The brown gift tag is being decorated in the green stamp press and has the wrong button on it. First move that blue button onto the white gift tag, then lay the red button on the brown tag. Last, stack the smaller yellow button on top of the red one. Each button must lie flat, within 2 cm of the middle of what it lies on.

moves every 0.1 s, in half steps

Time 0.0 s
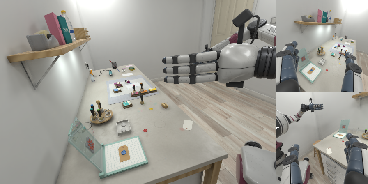C525 R603564456451508413413506550126t500425645i523574647m500574647r477574647e702524493 L527525335426507567568501574126t500576645i523426647m500426647r477426647e600549228

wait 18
Li500495498r500495498
Li500487494r500487494
Li500481490r500481490
Li500485491r500485491
Li500487491r500487491
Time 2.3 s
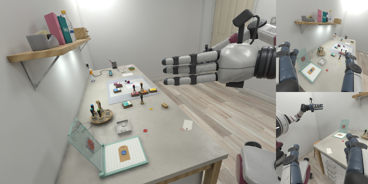C525 R603564456451508413413506550126t500425645i523574647m500574647r477574647e702524493 L527525335426507567568501574126t500576645i523409638m500426647r477409638e600549228

Li500488491r500488491
hold
hold
hold
hold
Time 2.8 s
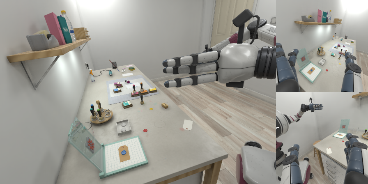C525 R603564456451508413413506550126t500425645i523574647m500574647r477574647e702524493 L527525335426507567568501574126t500576645i523398629m500426647r477398629e600549228

R498510500 L498510502e498506502
R498526502500500498500e499526508 L494526503500500498500e494526505
R496542502498500496500e501548514 L492542505498500496500e491546507
R494552503e506562517 L492552505e491560509
R498558502e504566518 L481582512497500494500e489554511
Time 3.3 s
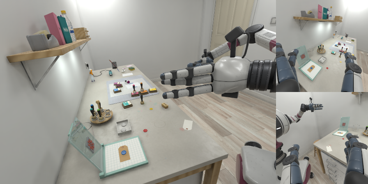C525 R602573457451508413414508550126t500425645i523574647m500574647r477574647e702533496 L526534336427510567568501574126t500576645i523397629m500426647r477397629e599557229

R500556500500500500500e504564516 L468608519493500489500e479544514
R498550500e508564515 L462612522490500485500e472540517
R498544500e511566513 L464608522492500485500e470540517
R502534500e511558511 L474588517493500489500e475534515
R504534500e511558509 L475590515493500489500e477532514
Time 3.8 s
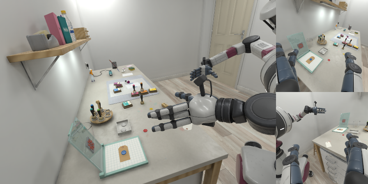C525 R602586457451508413414508550126t500425645i523574647m500574647r477574647e704550500 L517562341428523566567498574126t500576645i523397629m500426647r477397629e592568233

R502538500e513570509 L473604515492500485500e475536515
R500536500e513574509 L475596515493500487500e475536515
R502526498e513570507 L483576510493500489500e479530512
R504526498500500502500e515576505 L485580510493500489500e479530512
R502526500e516582502 L483580510493500489500e481534512
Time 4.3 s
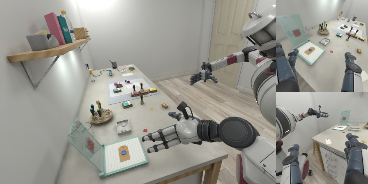C525 R603595457451508413414508550126t500425645i523574647m500574647r477574647e708570501 L512588344432536564567495574126t500576645i523397629m500426647r477397629e586577237

R502516500500500502500e514570501 L489552507e487532509
R504500498500498504500 L498518502
L502502500500500500500
L500502498
hold
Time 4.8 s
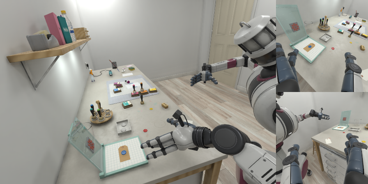C525 R603596456451507413413506549126t500425645i523574647m500574647r477574647e710578501 L510594345433539563567495574126t500576645i523397629m500426647r477397629e585581238

hold
hold
R500500500
hold
hold
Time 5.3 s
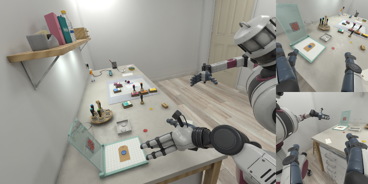C525 R603597456451507413413506549126t500425645i523574647m500574647r477574647e710578501 L510594345433539563567495574126t500576645i523397629m500426647r477397629e585581238

hold
hold
hold
L477510508495494490500t500495500m500505500
L453520515490488483500t500488500m500512500
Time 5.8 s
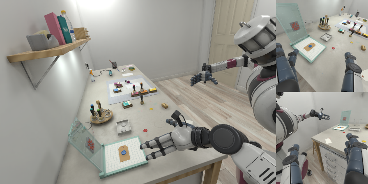C525 R603596456451507413413506549126t500425645i523574647m500574647r477574647e710578501 L508595345433541562566494575126t500574645i523397629m500427647r477397629e582581239

L442526518486484477500t500489500m500512500
L443524514485480475500t500490499m500511499
L445522514485478475500t500493500m500511500
L449522515483480476500t500494500m500512500
L451522517483480476500t500494500m500512500
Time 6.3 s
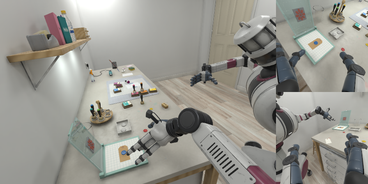C525 R603597456451507413413506549126t500425645i523574647m500574647r477574647e710578501 L494602349436563544550491586095t500560646i523397629m500447647r477397629e561579252

L453522517483478476500t500493499m500512496
L455526515483478474500t500492499m500512491
L453528515483480474500t500492500m500514485
L453528517485480475500t500491499m500511488
L453530517485480475500t500490496m500510493
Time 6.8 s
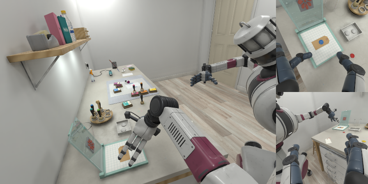C525 R603597456451507413413506549126t500425645i523574647m500574647r477574647e710578501 L482609353448582522531494595063t500550645i523397629m500469633r477397629e544576269

L455530517483480476500t500490492m500503498
L453532517483480476500t500491489m500504499
L451542517483480476500t500488487
L451550513486482477500t500490491
L463552508491488487500t500492495e478518559
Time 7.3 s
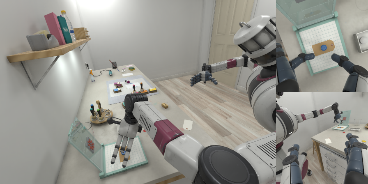C525 R603597456451507413413506549126t500425645i523574647m500574647r477574647e710578501 L470620356467595501513503599040t500532630i523397629m500474630r477397629e533575291

L476548504495494494500t500504504i500501500m500504499r500501500
L490530501t500500503i500503502m500511496r500503502
Lt500498499i500499500m500500501r500499500
L500500500t500498497
Lm500494502
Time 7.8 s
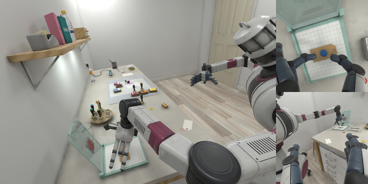C525 R603597456451507413413506549126t500425645i523574647m500574647r477574647e710579501 L467626357470595499511505599034t500530630i523398630m500478630r477398630e532578295

Lt500497498m500501499
Lt500497500m500499500
hold
hold
hold
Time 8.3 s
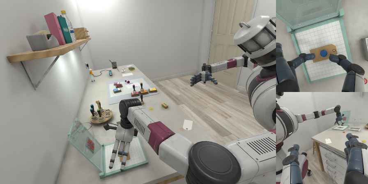C525 R603597456451507413413506549126t500425645i523574647m500574647r477574647e710579501 L467627357470595499511505599034t500527629i523398629m500476630r477398629e532578295

hold
hold
hold
hold
hold
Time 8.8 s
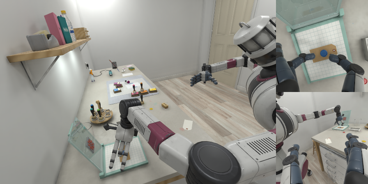C525 R603597456451507413413506549126t500425645i523574647m500574647r477574647e710579501 L467627357470595499511505599034t500527629i523398629m500475631r477398629e532578295

hold
hold
hold
hold
hold
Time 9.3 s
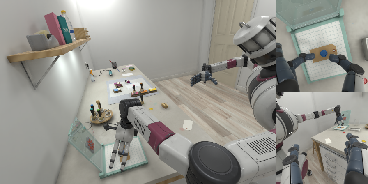C525 R603597456451507413413506549126t500425645i523574647m500574647r477574647e710579501 L467627357470595499511505599034t500527629i523398629m500475631r477398629e532578295

hold
hold
hold
hold
hold
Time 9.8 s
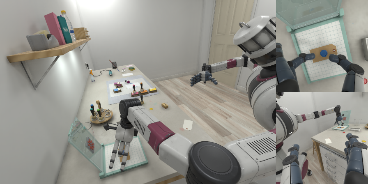C525 R603597456451507413413506549126t500425645i523574647m500574647r477574647e710579501 L467627357470595499511505599034t500527629i523398629m500475631r477398629e532578295

hold
hold
hold
hold
hold
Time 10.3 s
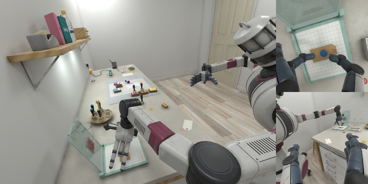C525 R603597456451507413413506549126t500425645i523574647m500574647r477574647e710579501 L467627357470595499511505599034t500527629i523398629m500475631r477398629e532578295

hold
hold
hold
hold
hold
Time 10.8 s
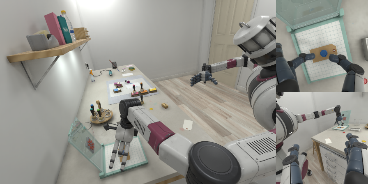C525 R603597456451507413413506549126t500425645i523574647m500574647r477574647e710579501 L467627357470595499511505599034t500527629i523398629m500475631r477398629e532578295

hold
hold
hold
hold
hold
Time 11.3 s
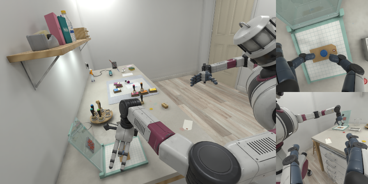C525 R603597456451507413413506549126t500425645i523574647m500574647r477574647e710579501 L467627357470595499511505599034t500527629i523398629m500475631r477398629e532578295

hold
hold
hold
hold
hold
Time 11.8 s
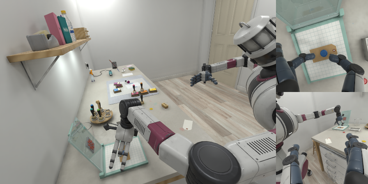C525 R603597456451507413413506549126t500425645i523574647m500574647r477574647e710579501 L467627357470595499511505599034t500527629i523398629m500475631r477398629e532578295

hold
hold
hold
hold
hold
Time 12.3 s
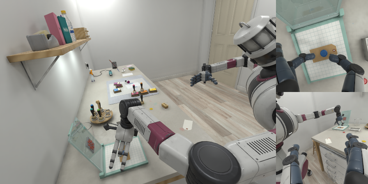C525 R603597456451507413413506549126t500425645i523574647m500574647r477574647e710579501 L467627357470595499511505599034t500527629i523398629m500475631r477398629e532578295

hold
hold
hold
hold
hold
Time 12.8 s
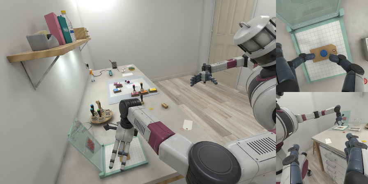C525 R603597456451507413413506549126t500425645i523574647m500574647r477574647e710579501 L467627357470595499511505599034t500527629i523398629m500475631r477398629e532578295

hold
hold
hold
hold
hold
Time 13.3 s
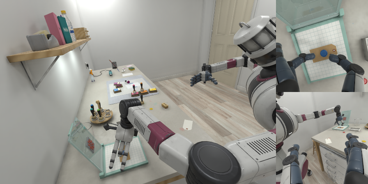C525 R603597456451507413413506549126t500425645i523574647m500574647r477574647e710579501 L467627357470595499511505599034t500527629i523398629m500475631r477398629e532578295

hold
hold
hold
hold
hold
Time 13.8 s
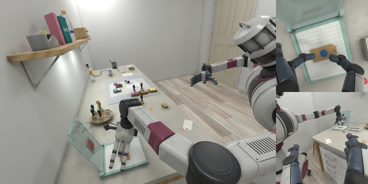C525 R603597456451507413413506549126t500425645i523574647m500574647r477574647e710579501 L467627357470595499511505599034t500527629i523398629m500475631r477398629e532578295

hold
L502512502
L502526504
L502530504
L502528504
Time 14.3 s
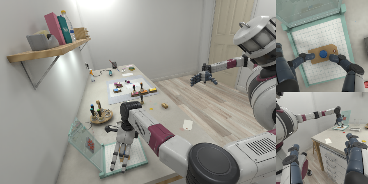C525 R603597456451507413413506549126t500425645i523574647m500574647r477574647e710579501 L467631357470595498511505599034t500527629i523398629m500475631r477398629e532579295

L500522504
L500518502
L500512500
L500504500
hold
